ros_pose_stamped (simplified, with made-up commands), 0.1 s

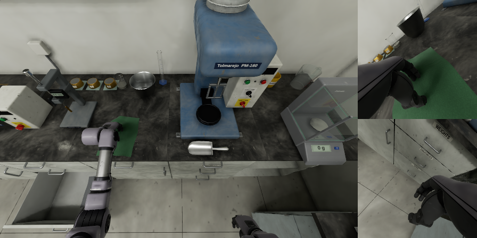R 131 -270 757, -43 0 -90, 90 0 -43, 41, tips 15 19 124, 23 75 125, 5 75 125, -11 40 66, -27 38 59. L 591 350 835, -1 -1 -100, -100 -3 1, 47, tips 14 -16 124, 23 -78 125, 5 -78 125, -11 -40 66, -27 -38 59. Base. Head 0 57. Camera 230 0 1570, 54 0 -84, 0 -100 0
right_pose: {position: {x: 0.1314, y: -0.2697, z: 0.7572}, orientation: {x: -0.689, y: -0.690, z: 0.154, w: 0.158}}
right_gripper: {position: 0.0414}
right_thumb: {thumb_x: 0.0153, thumb_y: 0.0189, thumb_z: 0.1243}
right_index: {index_x: 0.0231, index_y: 0.0755, index_z: 0.1251}
right_middle: {middle_x: 0.0050, middle_y: 0.0751, middle_z: 0.1253}
right_ring: {ring_x: -0.0113, ring_y: 0.0402, ring_z: 0.0661}
right_little: {little_x: -0.0271, little_y: 0.0378, little_z: 0.0591}
left_pose: {position: {x: 0.5910, y: 0.3502, z: 0.8349}, orientation: {x: 0.717, y: -0.697, z: 0.000, w: 0.004}}
left_gripper: {position: 0.0475}
left_thumb: {thumb_x: 0.0144, thumb_y: -0.0156, thumb_z: 0.1243}
left_index: {index_x: 0.0233, index_y: -0.0780, index_z: 0.1250}
left_middle: {middle_x: 0.0050, middle_y: -0.0783, middle_z: 0.1248}
left_ring: {ring_x: -0.0113, ring_y: -0.0399, ring_z: 0.0663}
left_little: {little_x: -0.0270, little_y: -0.0376, little_z: 0.0593}
base: {forward: 0.0000, left: 0.0000, turn_left: 0.000}
head: {pan: -0.001, tilt: 1.002}

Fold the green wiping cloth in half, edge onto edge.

right_pose: {position: {x: 0.1310, y: -0.2698, z: 0.7573}, orientation: {x: -0.689, y: -0.690, z: 0.154, w: 0.158}}
right_gripper: {position: 0.0417}
right_thumb: {thumb_x: 0.0155, thumb_y: 0.0184, thumb_z: 0.1248}
right_index: {index_x: 0.0231, index_y: 0.0753, index_z: 0.1251}
right_middle: {middle_x: 0.0050, middle_y: 0.0751, middle_z: 0.1256}
right_ring: {ring_x: -0.0116, ring_y: 0.0401, ring_z: 0.0657}
right_little: {little_x: -0.0271, little_y: 0.0377, little_z: 0.0592}
left_pose: {position: {x: 0.5937, y: 0.3502, z: 0.8309}, orientation: {x: 0.767, y: -0.642, z: -0.006, w: 0.010}}
left_gripper: {position: 0.0494}
left_thumb: {thumb_x: 0.0154, thumb_y: -0.0146, thumb_z: 0.1243}
left_index: {index_x: 0.0231, index_y: -0.0789, index_z: 0.1256}
left_middle: {middle_x: 0.0050, middle_y: -0.0802, middle_z: 0.1258}
left_ring: {ring_x: -0.0113, ring_y: -0.0392, ring_z: 0.0660}
left_little: {little_x: -0.0270, little_y: -0.0376, little_z: 0.0587}
head: {pan: 0.001, tilt: 1.002}
